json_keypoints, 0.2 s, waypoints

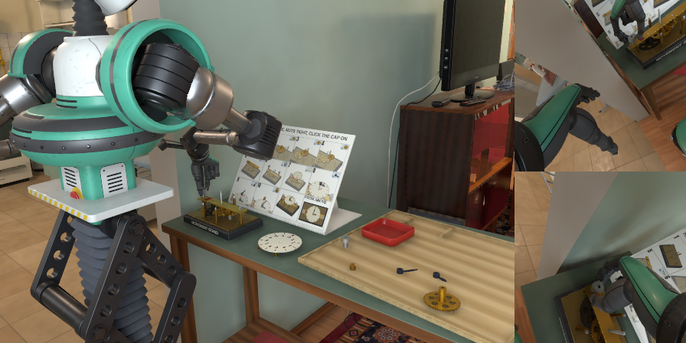R 412 199 920, 1 1 -100, 80 59 1, 30, tips 16 25 125, 24 70 126, 7 70 125, -10 40 64, -21 39 59. L 229 381 941, 0 1 -100, -100 0 0, 96, tips 15 12 123, 21 -106 124, 4 -106 125, -13 -107 122, -28 -104 102. Base. Camera -470 -890 1390, 69 66 -29, 68 -73 -5
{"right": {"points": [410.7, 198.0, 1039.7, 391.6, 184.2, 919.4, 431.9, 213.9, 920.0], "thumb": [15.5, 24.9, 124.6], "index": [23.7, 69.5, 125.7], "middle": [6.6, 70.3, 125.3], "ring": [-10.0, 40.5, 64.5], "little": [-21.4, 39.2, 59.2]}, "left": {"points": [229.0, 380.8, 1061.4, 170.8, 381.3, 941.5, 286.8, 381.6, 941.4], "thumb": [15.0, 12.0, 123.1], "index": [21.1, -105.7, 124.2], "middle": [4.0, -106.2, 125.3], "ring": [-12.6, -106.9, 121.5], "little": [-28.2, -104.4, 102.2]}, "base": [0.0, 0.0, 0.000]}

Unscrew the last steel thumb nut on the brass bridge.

{"right": {"points": [409.9, 199.6, 1039.1, 399.5, 198.3, 918.9, 423.9, 200.6, 919.3], "thumb": [14.6, 31.4, 124.5], "index": [23.6, 59.8, 125.8], "middle": [6.6, 62.1, 125.4], "ring": [-10.5, 40.6, 65.9], "little": [-21.2, 39.3, 59.3]}, "left": {"points": [229.5, 381.2, 1061.3, 171.4, 381.2, 941.3, 287.4, 381.4, 941.2]}, "base": [0.0, -0.1, 0.000]}
